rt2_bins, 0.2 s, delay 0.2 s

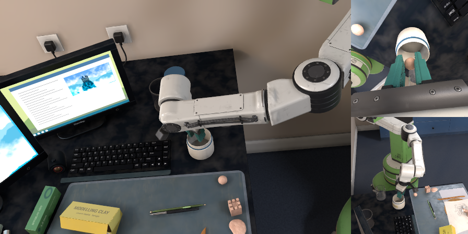R 578 502 103, 2 -20 -98, 99 13 -1, 23. Camera 30 923 993, 55 -36 -75, -69 -71 -16

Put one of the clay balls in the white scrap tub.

0 128 128 128 128 128 127 195
